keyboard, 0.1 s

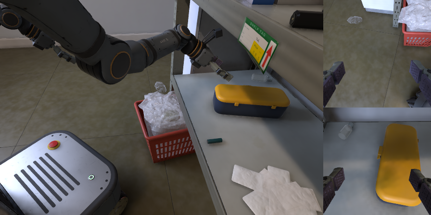R 250 368 642, 83 56 3, 6 -3 -100, 106. L -358 359 746, 56 73 38, 43 13 -89, 106. Camera 871, 1 66 76, 100 -2 0

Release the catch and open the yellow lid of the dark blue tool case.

R> i1
